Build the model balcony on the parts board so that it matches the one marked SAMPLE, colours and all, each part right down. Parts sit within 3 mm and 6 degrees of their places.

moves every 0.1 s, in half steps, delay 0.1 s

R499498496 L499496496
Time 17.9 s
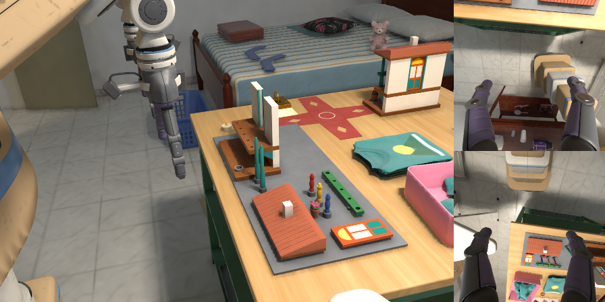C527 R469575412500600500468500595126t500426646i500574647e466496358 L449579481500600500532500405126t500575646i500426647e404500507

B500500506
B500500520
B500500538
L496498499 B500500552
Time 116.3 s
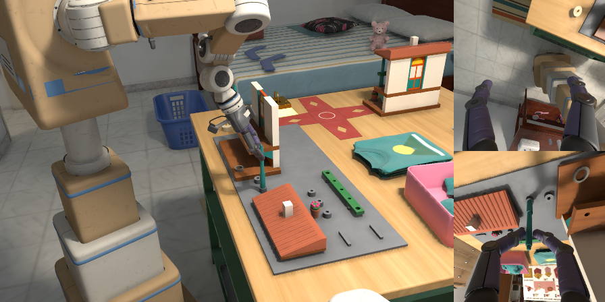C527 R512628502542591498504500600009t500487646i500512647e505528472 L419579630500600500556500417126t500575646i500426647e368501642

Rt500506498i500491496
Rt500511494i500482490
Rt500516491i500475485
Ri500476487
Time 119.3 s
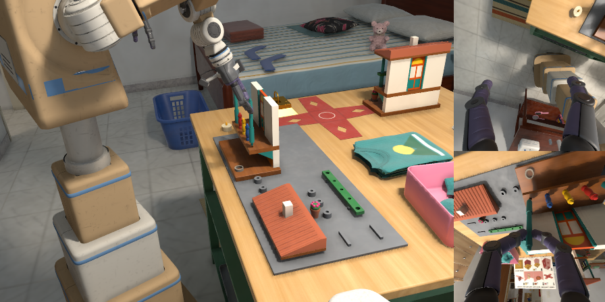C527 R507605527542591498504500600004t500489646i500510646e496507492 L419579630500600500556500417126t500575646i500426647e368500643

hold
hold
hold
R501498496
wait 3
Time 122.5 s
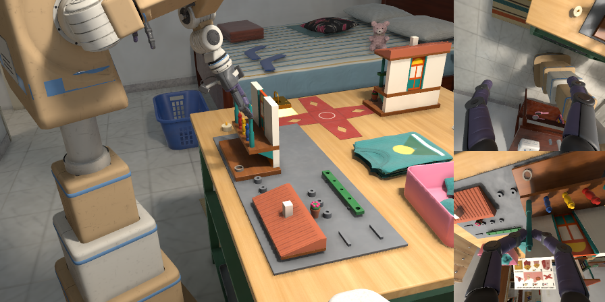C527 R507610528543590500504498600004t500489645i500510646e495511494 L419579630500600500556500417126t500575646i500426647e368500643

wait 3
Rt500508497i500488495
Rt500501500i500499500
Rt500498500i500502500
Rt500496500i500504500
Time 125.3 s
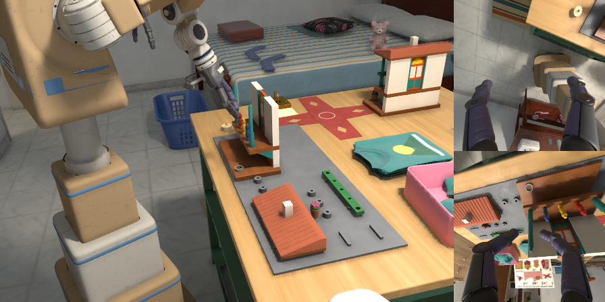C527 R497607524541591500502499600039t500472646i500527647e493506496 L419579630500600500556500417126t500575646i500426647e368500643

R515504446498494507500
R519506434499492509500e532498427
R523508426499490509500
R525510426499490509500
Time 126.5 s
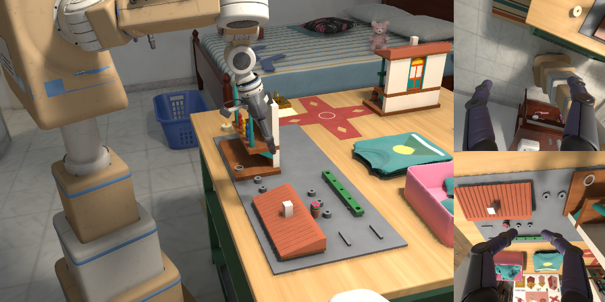C527 R521617486525597503487500599040t500472646i500528647e501521438 L419579630500600500556500417126t500575646i500426647e368500643

R557528450500494506500
R557534450498494507500
R558540454498492507500
R556546459500490506500
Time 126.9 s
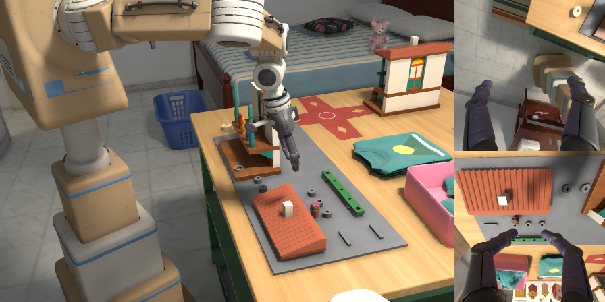C527 R533624476519598503482500598040t500472646i500528647e500527432 L419578630500600500556500417126t500575646i500426647e368501642

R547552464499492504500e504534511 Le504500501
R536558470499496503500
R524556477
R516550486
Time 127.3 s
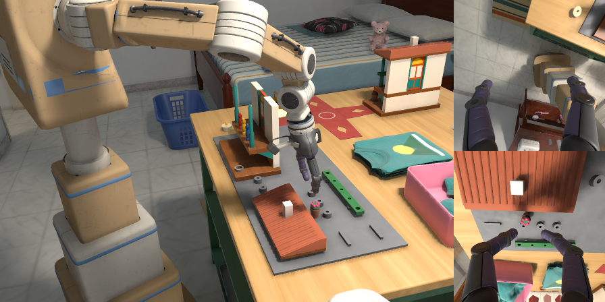C527 R542638469515599503479500598040t500472646i500528647e501534435 L419579630500600500556500417126t500575646i500426647e368500643

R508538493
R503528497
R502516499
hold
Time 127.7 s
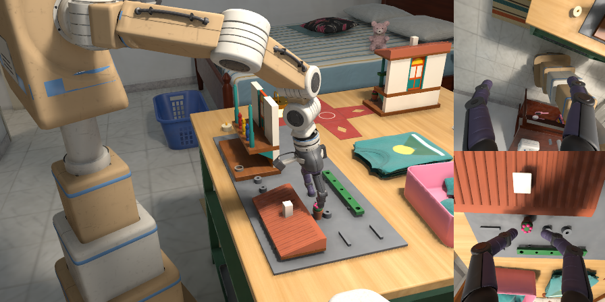C527 R543643468516599503479500598040t500472646i500528647e501538437 L419579630500600500556500417126t500575646i500426647e368500643

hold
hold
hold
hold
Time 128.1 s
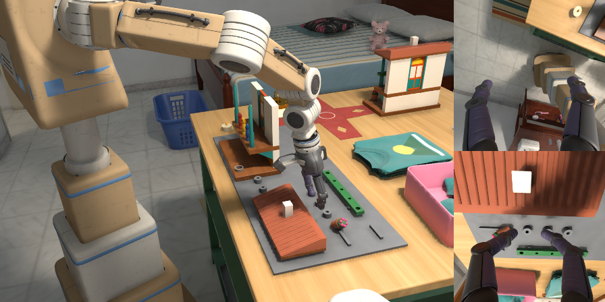C527 R543644468516599503479500598040t500472646i500528647e501538437 L419579630500600500556500417126t500575646i500426647e368500643

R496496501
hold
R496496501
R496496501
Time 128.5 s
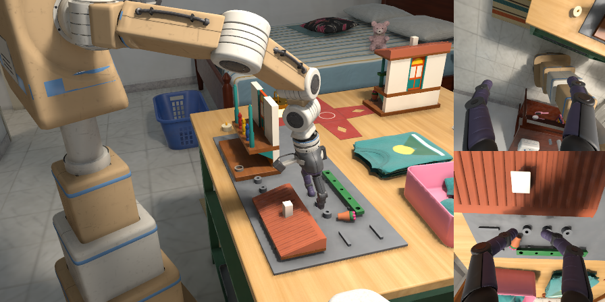C527 R543644469516599503479500598040t500472646i500528647e501538437 L419579630500600500556500417126t500575646i500426647e368500643

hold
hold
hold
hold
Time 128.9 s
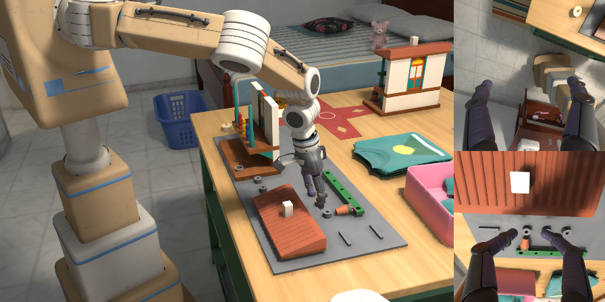C527 R543643469516599503479500598040t500472646i500528647e501538437 L419579630500600500556500417126t500575646i500426647e368500643

R503496501
R507496502
R514498504
R520498503501502502500
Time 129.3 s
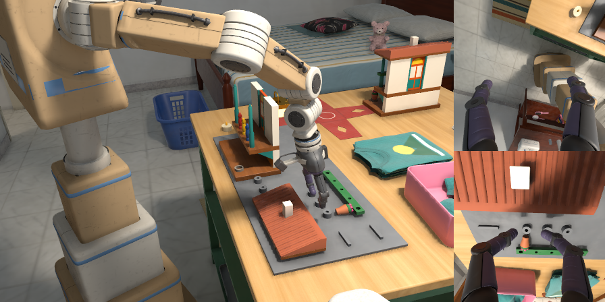C527 R545644469516599503479500598040t500472646i500528647e502538439 L419579630500600500556500417126t500575646i500426647e368500643

R527498503501504502500
R527498505
R529496505498502501500
R527496503498504501500
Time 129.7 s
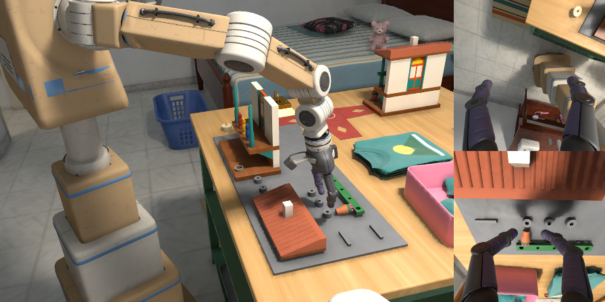C527 R551644470515599503481500598040t500472646i500528647e503540445 L419579630500600500556500417126t500575646i500426647e368500643

R527498503
R528498501500504500500
R528498501
R526496501501502502500
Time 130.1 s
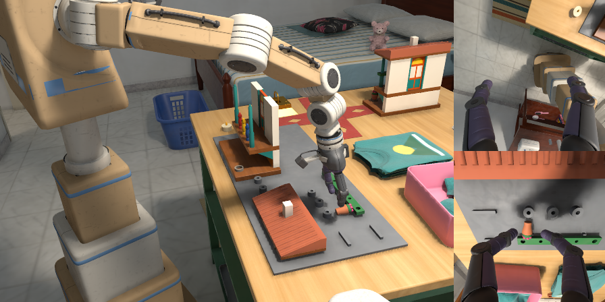C527 R558644471514599503483500599040t500472646i500528647e504543453 L419579630500600500556500417126t500575646i500426647e368500643

R520496502
R511494502498502501500
R503494501
hold
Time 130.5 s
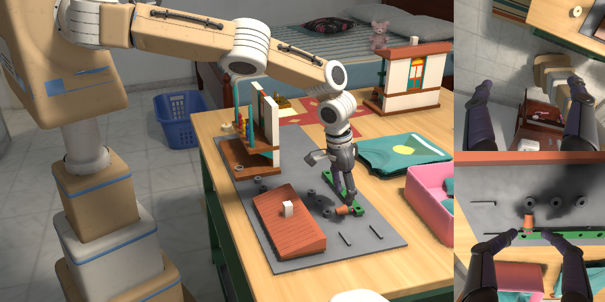C527 R561644471513599502484500599040t500472646i500528647e504546460 L419579630500600500556500417126t500575646i500426647e368500643

hold
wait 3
R493496498
hold
hold
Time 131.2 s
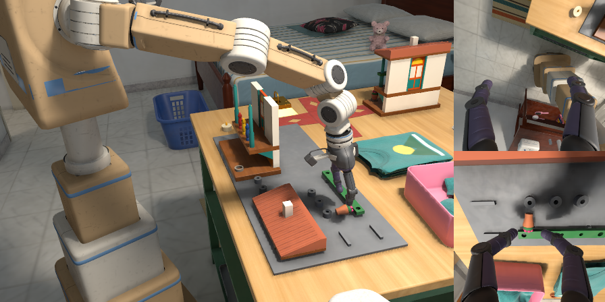C527 R561644471513599502484500599040t500472646i500528647e504546459 L419579630500600500556500417126t500575646i500426647e368500643

hold
R496498499
R495502498
R493506498
R493512498
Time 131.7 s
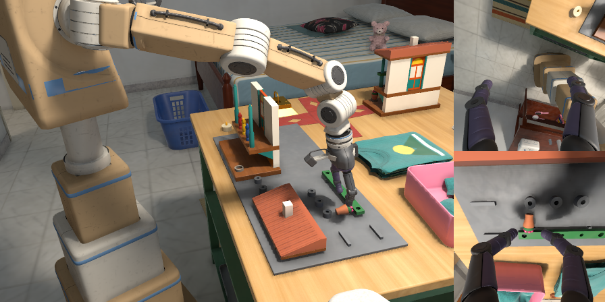C527 R561645471513599502484500599040t500472646i500528647e503547460 L419579630500600500556500417126t500575646i500426647e368500643

R496516499
R495520498
R496520499
R496520499
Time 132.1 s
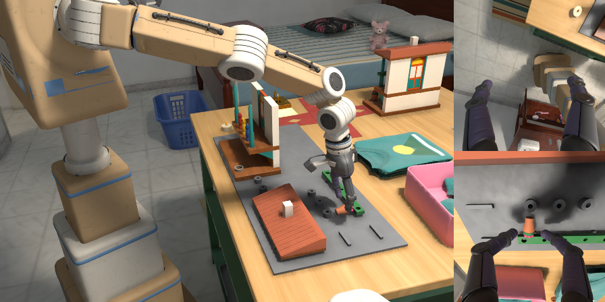C527 R561649470513599502484500599040t500472646i500528647e502552463 L419579630500600500556500417126t500575646i500426647e368500643

R496518501
R494514502
R494508500
R494502500
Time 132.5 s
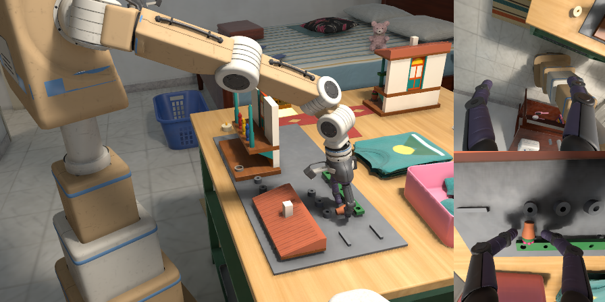C527 R561654471512599502484500599040t500472646i500528647e499558468 L419579630500600500556500417126t500575646i500426647e368500643

R496498499
hold
hold
hold
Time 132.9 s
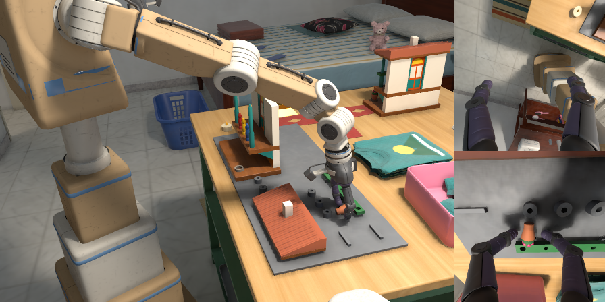C527 R561654471513599502484500599040t500472646i500528647e499558468 L419579630500600500556500417126t500575646i500426647e368500643

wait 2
R493494498
hold
R493494498
hold
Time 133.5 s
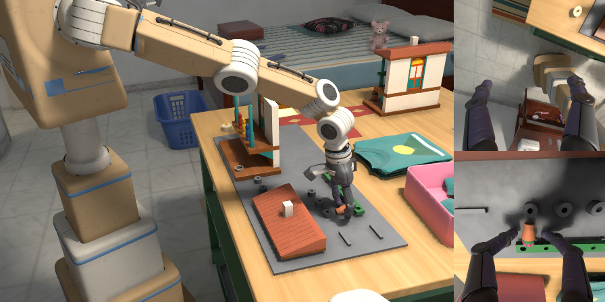C527 R561654471513599502484500599040t500472646i500528647e499558468 L419579630500600500556500417126t500575646i500426647e368500643

hold
hold
R493494498
hold
hold
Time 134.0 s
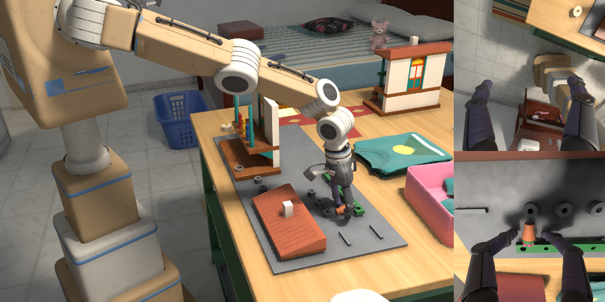C527 R561654471513599502484500599040t500472646i500528647e499557467 L419579630500600500556500417126t500575646i500426647e368500643

R495496498
hold
hold
Rt500505500i500494500
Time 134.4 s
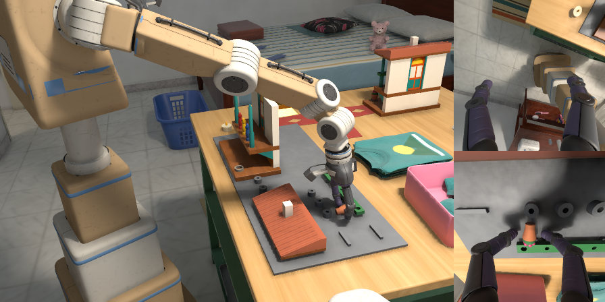C527 R561654470513599502484500599040t500472646i500528647e499558467 L419579630500600500556500417126t500575646i500426647e368500643

hold
Rt500505500
Rt500505500i500494500
Rt500505500i500494500
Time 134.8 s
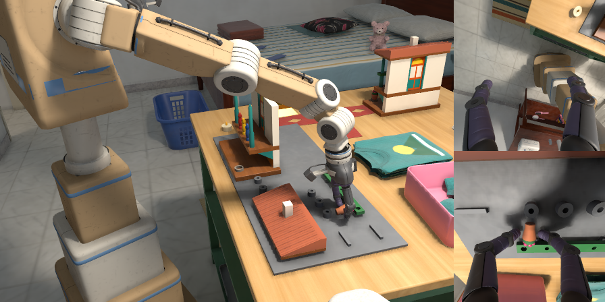C527 R561654470513599502484500599025t500479646i500521647e499558467 L419579630500600500556500417126t500575646i500426647e368500643

Rt500505500i500494500
Rt500505500i500494500
Rt500501500i500498499
Rt500504498i500493497
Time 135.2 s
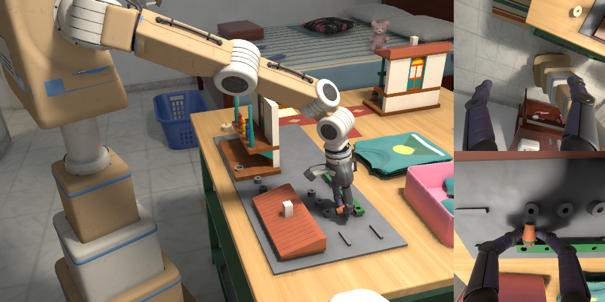C527 R561654470513599502484500599020t500481646i500518647e499558467 L419579630500600500556500417126t500575646i500426647e368500643

Rt500507497i500487495
Rt500510496i500485494
hold
Rt500510496i500485494
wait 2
R493488498i500484494e508482487
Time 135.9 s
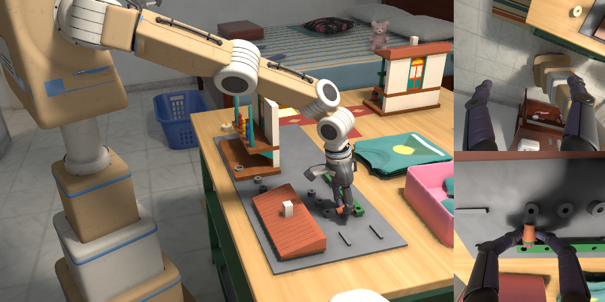C527 R561654470513599502484500599017t500482645i500516646e499558467 L419579630500600500556500417126t500575646i500426647e368500643

R491480499
R490470497
R488462496500498500500
R487458498500488500500
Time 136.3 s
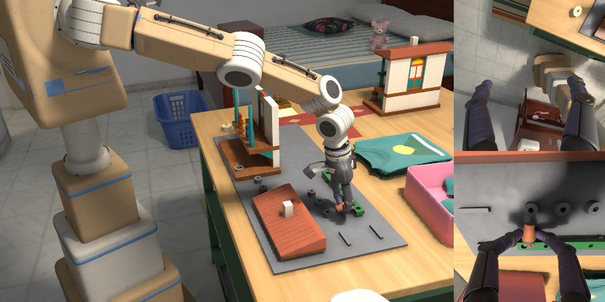C527 R560650470513599502484500599017t500482645i500516646e503550460 L419579630500600500556500417126t500575646i500426647e368500643

R485462501498476501500
R485466505496468501500
R484470510496466501500
R483470512496464501500e502482493
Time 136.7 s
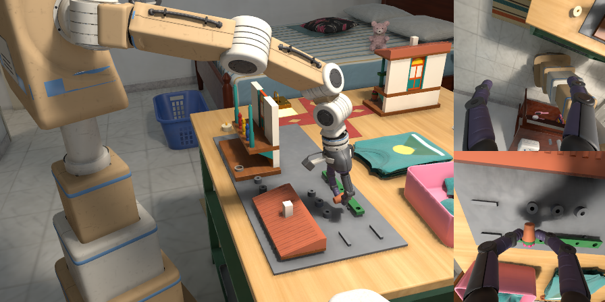C527 R558644471513599502467502594017t500482645i500516646e504542454 L419579630500600500556500417126t500575646i500426647e368500643

R484472514496464501500
R483476517494462502500
R483480519494462502500
R486482520496462501500
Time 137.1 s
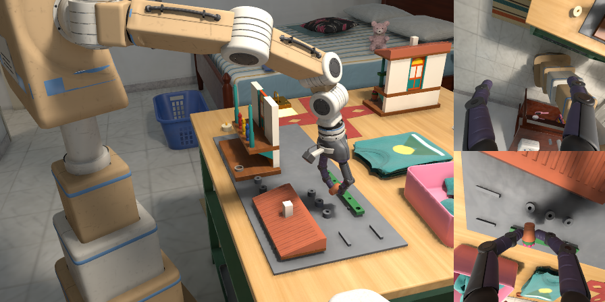C527 R555639474511599502443505582017t500482645i500516646e505538453 L419579630500600500556500417126t500575646i500426647e368500643

R487484517496464501500
R486486515496464501500e500500506
R484488516496464499500
R486490514496464499500
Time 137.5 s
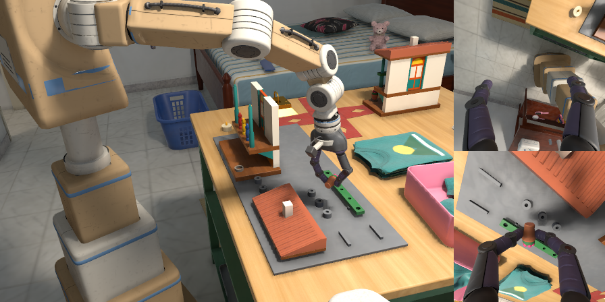C527 R553636478510599502423506564017t500482645i500516646e505536453 L419579630500600500556500417126t500575646i500426647e368501643

R486490515496464501500
R486492515496464501500
R484492516497464499500e502500506
R486492514497464499500
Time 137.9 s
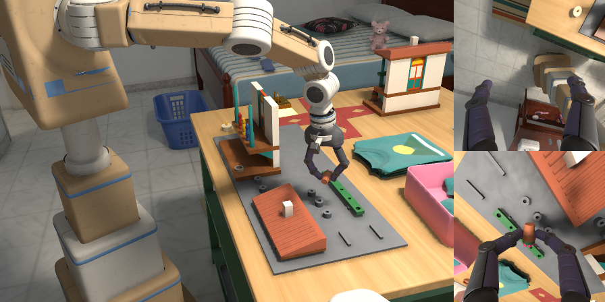C527 R551635481509600502409508542017t500482645i500516646e505534454 L419579630500600500556500417126t500575646i500426647e368501643

R488492513498464501500
R488492515496462501500
R489490517496462499500
R489490517497462499500e501502510
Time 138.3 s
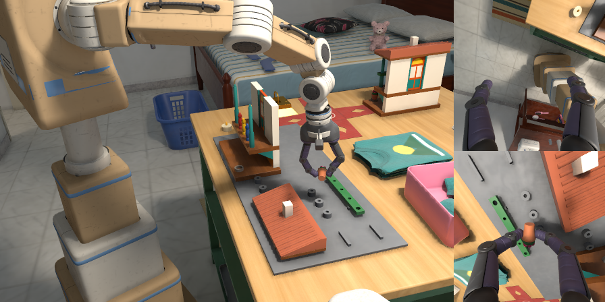C527 R549634484509600502402508516017t500482645i500516646e505533455 L419579630500600500556500417126t500575646i500426647e368501643

R489492517497464499500
R488494515496464499500
R489494517496462499500
R487494517496464501500
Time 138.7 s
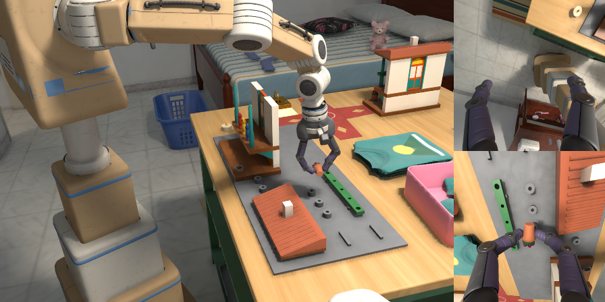C527 R547633487509600502401509489017t500482645i500516646e505533457 L419579630500600500556500417126t500575646i500426647e368500643

R487494517498464501500
R489494517497464499500e502504516
R491494518497462499500
R491496518496462499500
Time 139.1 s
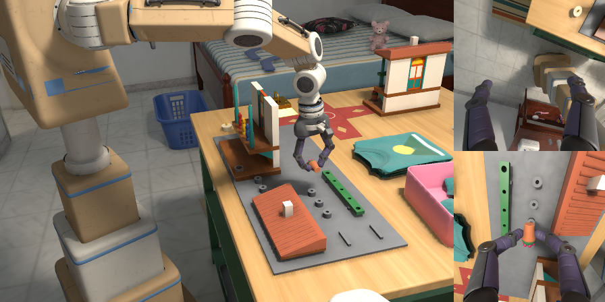C527 R546633491508600502407508464017t500482645i500516646e506532459 L419578630500600500556500417126t500575646i500426647e368500643

R490496519496462499500
R491494518497464499500e502508516
R491496518498464501500
R492500520498464501500
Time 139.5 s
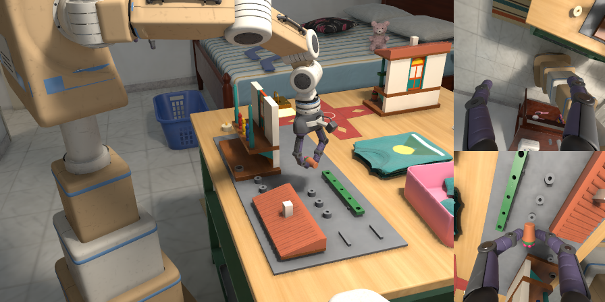C527 R544633495508600502421507439017t500482645i500516646e506533462 L419579630500600500556500417126t500575646i500426647e368500643

R495498523498464501500
R494500525498462501500e499512532
R495502527497462499500
R493504528497464499500
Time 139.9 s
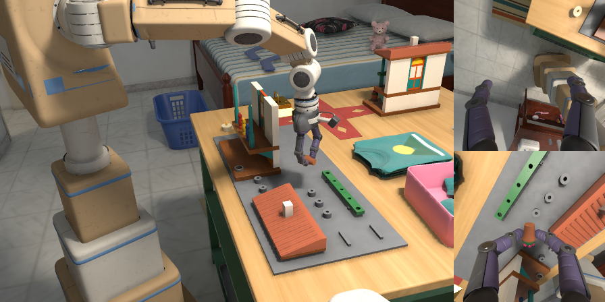C527 R544634501507600502442505419017t500482645i500516646e505534467 L419579630500600500556500417126t500575646i500426647e368500643

R493504528498464501500
R493506524498464501500
R496506525498462501500e492518539
R495508523497462499500
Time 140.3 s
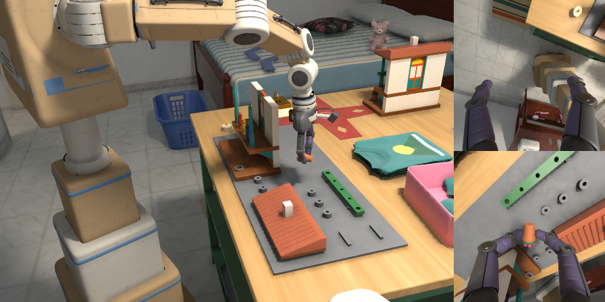C527 R543635506506600502462504407017t500482645i500516646e504535474 L419579630500600500556500417126t500575646i500426647e368500643

R497508520497462499500
R497508516497462499500e490522533
R498510511498464501500
R496514506498464501500
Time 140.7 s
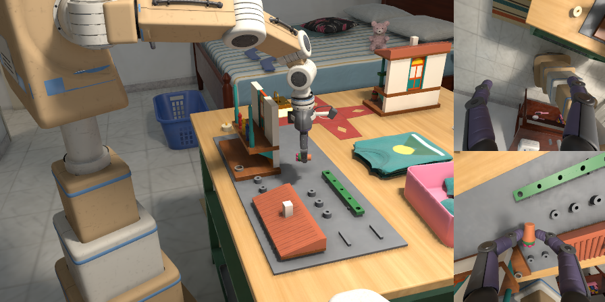C527 R543637510505600502489502401017t500482645i500516646e503539479 L419579630500600500556500417126t500575646i500426647e368500643

R496516501498464501500
R498522501497468499500e488534526
R499528498499472498500
R495526498500480500500
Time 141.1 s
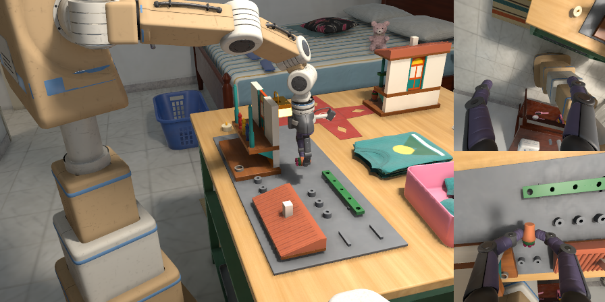C527 R543643511504600501516501401017t500482645i500516646e501544483 L419579630500600500556500417126t500575646i500426647e368501643

R497514497500486500500
hold
hold
R495496498
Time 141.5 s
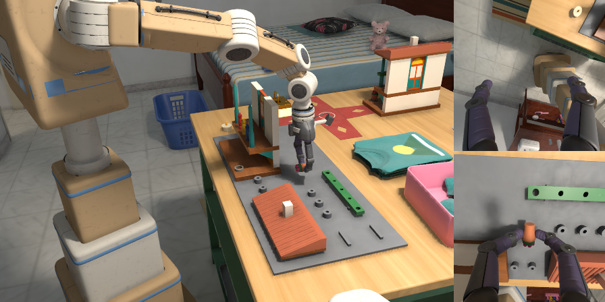C527 R544646511504600501522501402017t500482645i500516646e500546484 L419579630500600500556500417126t500575646i500426647e368501643

hold
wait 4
R498498494
hold
hold
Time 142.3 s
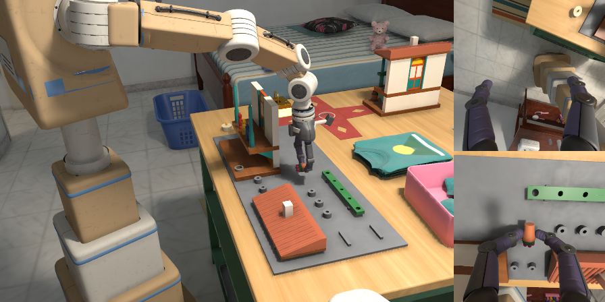C527 R544646511504600501522501402017t500482645i500516646e500546484 L419579630500600500556500417126t500575646i500426647e368501643

hold
R495500498
R494504496
R494506496
R497506497
